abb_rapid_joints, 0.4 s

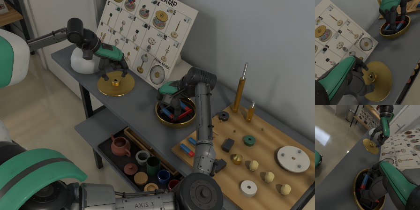R joints 78 40 -62 84 96 -73 -44, 569 -107 20, 0 0 -100, 18 98 0, 30, tips 15 16 124, 15 76 125, 6 45 63, -10 43 56, -22 42 50. L joints 64 45 -48 103 60 -72 12, 577 143 25, 0 0 -100, -85 53 0, 29, tips 15 -17 124, 15 -77 125, 6 -44 75, -10 -40 66, -21 -39 59. Torso joints 195. Base. Camera -13 -540 770, 55 45 -71, 64 -77 1
T_ROB_R: MoveAbsJ [77.7,39.8,-61.7,83.6,95.7,-72.7,-43.6], vmax, fine, tool0;
T_ROB_R: g_MoveTo 29.7;
T_ROB_R: Set_thumb [14.6,15.5,124.1];
T_ROB_R: Set_index [15.0,75.7,125.4];
T_ROB_R: Set_middle [6.1,44.7,62.6];
T_ROB_R: Set_ring [-10.1,43.4,55.6];
T_ROB_R: Set_little [-21.9,42.1,50.4];
T_ROB_L: MoveAbsJ [63.7,45.3,-47.8,102.9,59.8,-71.6,12.5], vmax, fine, tool0;
T_ROB_L: g_MoveTo 28.7;
T_ROB_L: Set_thumb [14.9,-16.8,123.9];
T_ROB_L: Set_index [15.0,-77.4,125.0];
T_ROB_L: Set_middle [6.3,-43.5,74.6];
T_ROB_L: Set_ring [-9.9,-39.9,66.0];
T_ROB_L: Set_little [-21.4,-39.5,59.4];
Set_torso [195.1];
Set_base [0.0,0.0,0.0];

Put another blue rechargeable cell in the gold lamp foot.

T_ROB_R: MoveAbsJ [77.9,40.5,-61.1,83.7,96.6,-74.0,-44.8], vmax, fine, tool0;
T_ROB_R: g_MoveTo 34.8;
T_ROB_R: Set_thumb [14.6,11.7,124.1];
T_ROB_R: Set_index [14.9,80.5,125.3];
T_ROB_R: Set_middle [6.1,44.7,63.6];
T_ROB_R: Set_ring [-10.1,42.4,56.6];
T_ROB_R: Set_little [-21.9,42.1,51.4];
T_ROB_L: Set_thumb [14.7,-16.6,123.9];
T_ROB_L: Set_index [15.0,-77.5,124.9];
T_ROB_L: Set_middle [6.2,-43.5,74.7];
T_ROB_L: Set_ring [-9.9,-40.0,65.4];
T_ROB_L: Set_little [-21.0,-39.7,59.7];
Set_base [0.1,0.0,0.0];
